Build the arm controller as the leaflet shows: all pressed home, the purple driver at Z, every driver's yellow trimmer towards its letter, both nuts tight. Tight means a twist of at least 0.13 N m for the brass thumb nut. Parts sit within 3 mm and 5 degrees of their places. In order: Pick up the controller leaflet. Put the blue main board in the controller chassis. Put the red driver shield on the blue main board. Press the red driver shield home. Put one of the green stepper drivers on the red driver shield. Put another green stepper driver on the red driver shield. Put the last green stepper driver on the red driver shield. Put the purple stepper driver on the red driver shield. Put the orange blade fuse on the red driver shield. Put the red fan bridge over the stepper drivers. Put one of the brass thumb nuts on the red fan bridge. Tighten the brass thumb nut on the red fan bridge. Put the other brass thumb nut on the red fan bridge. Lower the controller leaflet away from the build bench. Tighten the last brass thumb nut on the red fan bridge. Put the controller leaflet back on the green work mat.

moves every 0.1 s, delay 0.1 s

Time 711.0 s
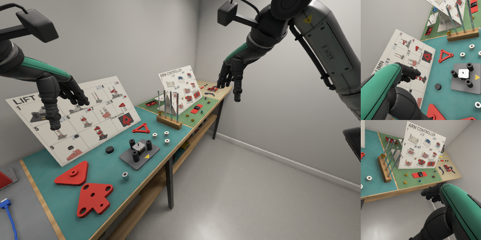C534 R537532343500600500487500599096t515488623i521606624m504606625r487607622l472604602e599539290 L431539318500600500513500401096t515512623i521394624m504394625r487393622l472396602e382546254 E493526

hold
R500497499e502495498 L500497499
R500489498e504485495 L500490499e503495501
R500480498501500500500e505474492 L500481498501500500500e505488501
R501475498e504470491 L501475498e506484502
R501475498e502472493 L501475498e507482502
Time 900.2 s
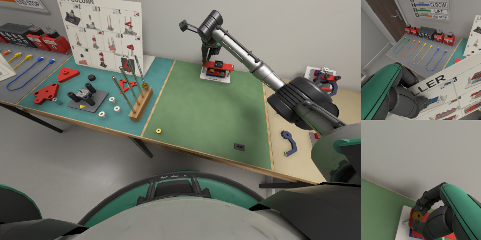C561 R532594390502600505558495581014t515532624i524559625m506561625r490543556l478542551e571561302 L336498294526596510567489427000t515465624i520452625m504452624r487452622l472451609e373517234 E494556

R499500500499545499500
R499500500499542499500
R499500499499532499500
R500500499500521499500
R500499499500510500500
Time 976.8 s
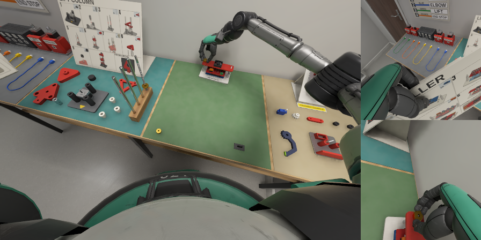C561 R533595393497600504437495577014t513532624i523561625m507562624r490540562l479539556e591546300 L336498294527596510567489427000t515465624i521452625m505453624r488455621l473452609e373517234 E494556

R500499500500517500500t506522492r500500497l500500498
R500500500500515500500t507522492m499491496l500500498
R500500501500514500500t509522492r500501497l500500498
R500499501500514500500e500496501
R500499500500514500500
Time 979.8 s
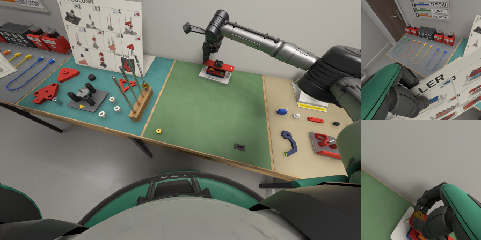C561 R532595393501600505528495596011t519536623i524559624m505564625r490543556l478541551e583544304 L336498293527596510567489427000t515465624i521452625m505453624r488455621l473452609e373517234 E494556

hold
hold
hold
R501499500t498518494i497491497m499485494
hold
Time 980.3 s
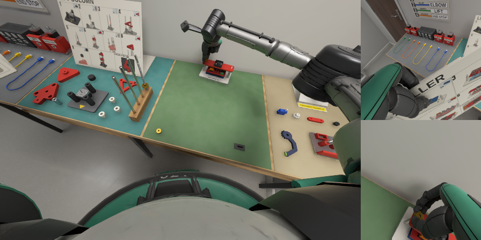C561 R532595394502600505533495594010t519536623i524558624m507563625r490543556l478541551e582544304 L336498294527596510567489427000t515465624i521452625m505453624r488455621l473452609e373517234 E494556

R501500499
Rt497519493i498492497
Rt498516494i499493498m500488495
Rt499507498i500497499m500495498
Rt500499500i500500499m500500499
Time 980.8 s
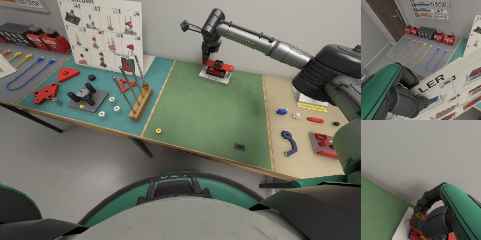C561 R532595394502600505533495594010t518535624i523558625m506563625r490543556l478541551e582544305 L336498294527596510567489427000t515465624i521452625m505453624r488455621l473452609e373517234 E494556

Rt500499500i499501500m500501500
Rt500498500i499501500m500501500
Rt500498500i499501500m500502500
Rt500495500i500504500m500504500 Lt502475490
Rt498491500i500509500m500507500r500500503l500499501
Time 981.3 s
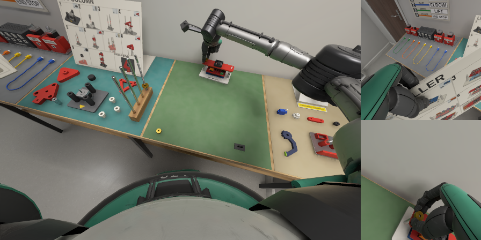C561 R532595394502600505533495594017t519532624i523562625m506566625r490543556l478541551e582544304 L336498293527596510567489427000t515465624i521452625m505453624r488455621l473452609e373517234 E494556

Rt497493500i500510500m500504500r500498506l501498505
Ri500505500m500501500r500499504l500499504
Rt498498500r500498505l501499506
R501498499500491500500r500499504
R502497499500478500500r500498503l501499504
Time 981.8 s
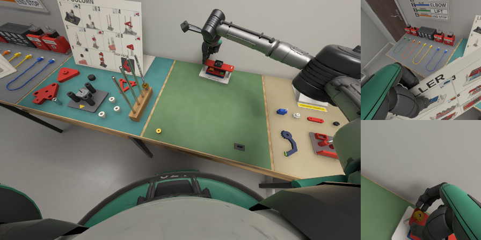C561 R532595394502600505531495595032t516524624i523570625m506571625r490541563l479539557e583544304 L336498293527596510567489427000t515465624i521452625m505453624r488455621l473452609e373517234 E494556

R503497499500465500500r500500502l500500502
R502497499500456501500
R501499500500454501500r500500501e517494491
R501501501500458501500
R501501501500462501500
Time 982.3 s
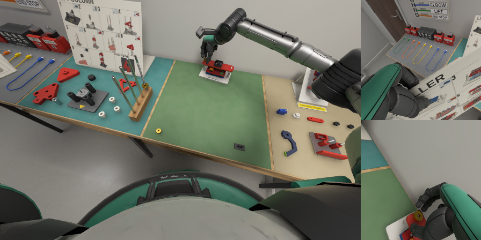C561 R532594393499600504462496592032t515524624i523570625m506571625r490540566l478539560e592543300 L336498294526596510567489427000t515465624i521452625m505453624r488455621l473452609e372517234 E494556

R500502500501472501500
R500502500501482501500
R501501500500491501500
hold
hold
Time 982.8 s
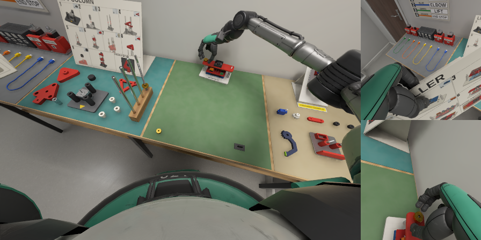C561 R533595394496600504430495571032t515524624i523570625m506571625r490540566l478539560e590545301 L336498294527596510567489427000t515465624i521452625m505453624r488455621l473452609e373517234 E494556

hold
R501500500t500504500i501496500m500494499
R502500500t500510500i501490500m500488499
Rt500511500i500489500m500489500
R501499500500502500500t500505499i499498500m500499500
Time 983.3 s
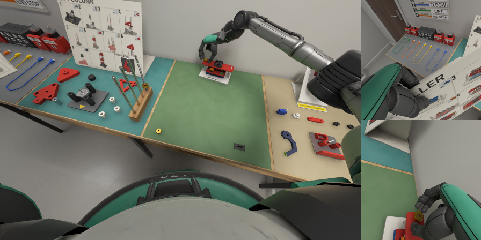C561 R533595394496600504430494572019t515530624i524564625m506563625r490540566l478539560e590545301 L336498294527596510567489427000t515465624i521452625m505453624r488455621l473452609e373517234 E494556

R501500500500508500500t501510496i499498498m500496497r500500497l500500498
R501500500500515500500t502517493i499494497m500492495l501500497
R500499499500518500500t501512496i499495498m500494497r500500497
R500498499500518500500t502512497i499494499m500492498r500500497l501501497e505492499
R500499500500518500500m500492497r500500497
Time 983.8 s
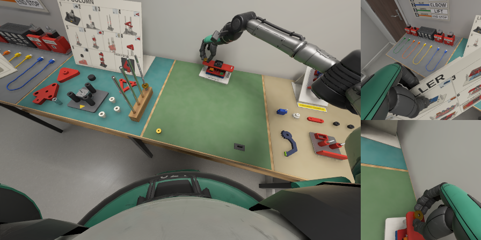C561 R533595393497600504448495585015t514533623i524562624m506563625r490540563l479539557e592543299 L336498294527596510567489427000t515465624i521452625m505453624r488455621l473452609e373517234 E494556

R500499500500517500500r500500497l500500498
R501499500500511500500t504513496r500501497l500500498
hold
Rt504514495m499491496r500501498l500501498
Rt504517494i498494498m499490496r500501498l500501498
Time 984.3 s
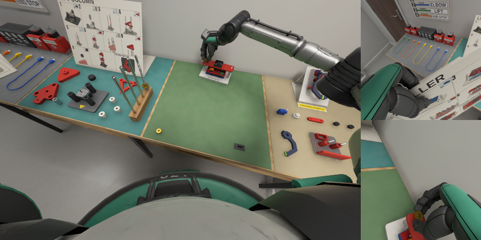C561 R533595394498600505465495594014t514533623i524561625m507563625r490541558l479540553e592542300 L336498294527596510567489427000t515465624i521452625m505453624r488455621l473452609e373517234 E494556

R501499500500502500500t504520493i498492497m499489495
R501499500500507500500r500501499l500501499
R501499500500513500500r499501499
R501499500500516500500r499501499
R501500500500515500500
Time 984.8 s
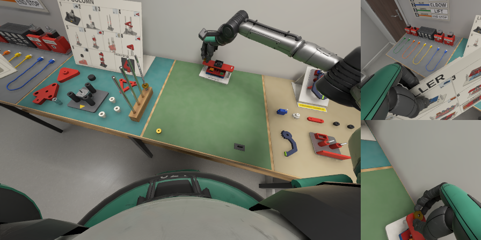C561 R533595394498600505478495597013t514533623i524561625m506562624r490542556l478542551e592542300 L336498294527596510567489427000t515465624i521452625m505453624r488455621l473452609e373517234 E494556

R501500500500509499500
hold
R501500500500501500500t507519493r500501500
hold
hold
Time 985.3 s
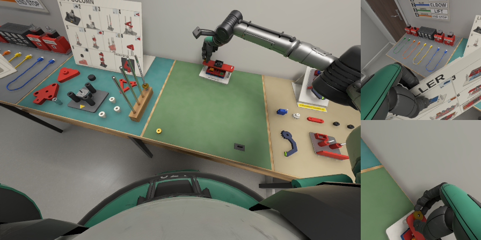C561 R533595394499600505489495599013t513533623i524561625m506562624r490543556l478542551e591543301 L336498294527596510567489427000t515465624i521452625m505453624r488455621l473452609e373517234 E494556

R501500500500507500500
R500500500500514500500
R500499500500516500500
R500499500500515500500e492497505
R500499500500510500500t509519493i498490497m500492497
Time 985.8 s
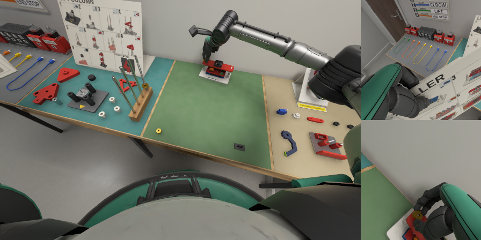C561 R533595394500600505508495600013t512534623i524562625m505560624r490543556l478542551e588542302 L336498294527596510567489427000t515465624i521452625m505453624r488455621l473452609e373517234 E494556

hold
hold
R499499499500507500500i498489496
R498499499500514500500
R497500500500516500500t508519493i497487496m500496499
